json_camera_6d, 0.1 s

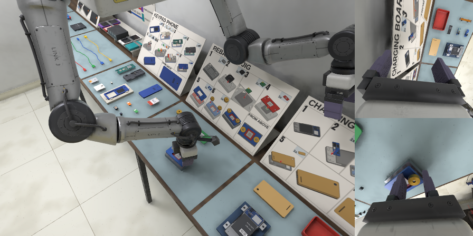R 32 147 820, 0 69 72, 24 70 -67, 38. L 455 -35 608, 23 85 47, -79 45 -42, 94. Base. Camera 747, 0 -69 -73
{"right": {"position": [0.032, 0.147, 0.820], "rotation": [0.972, -0.172, 0.162, 0.236, 0.703, -0.671], "gripper": 0.038}, "left": {"position": [0.455, -0.035, 0.608], "rotation": [0.572, 0.273, -0.774, -0.787, 0.450, -0.423], "gripper": 0.094}, "base": [0.000, 0.000, 0.000]}

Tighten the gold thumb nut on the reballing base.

{"right": {"position": [0.032, 0.147, 0.820], "rotation": [0.972, -0.172, 0.161, 0.235, 0.703, -0.671], "gripper": 0.035}, "left": {"position": [0.455, -0.035, 0.608], "rotation": [0.572, 0.273, -0.774, -0.787, 0.450, -0.423], "gripper": 0.094}, "base": [0.000, 0.000, 0.000]}
